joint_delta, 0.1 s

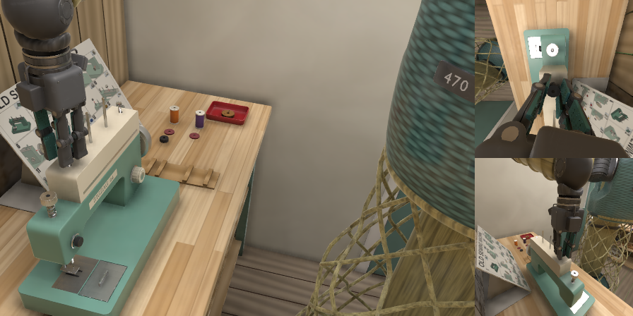R joints 107 68 55 121 86 71 -160, 599 -359 284, 0 0 -100, 53 -85 0, 22. Torso joints 842. Base. Camera 634 264 694, -41 -70 -58, -89 45 9

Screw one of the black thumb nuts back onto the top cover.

R498499498500497497502490 B500500500
